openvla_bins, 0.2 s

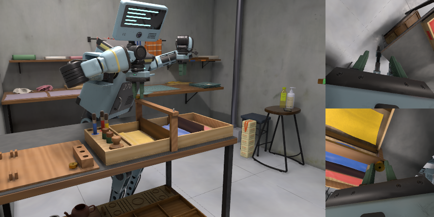R -120 -62 1209, 1 98 21, -90 -8 42, 27. L 131 -230 1605, 1 98 21, -41 20 -89, 60. Base. Camera 377, -1 -98 -21

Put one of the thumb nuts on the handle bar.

128 127 128 128 153 134 55 128 128 128 128 128 128 139 128 128 128
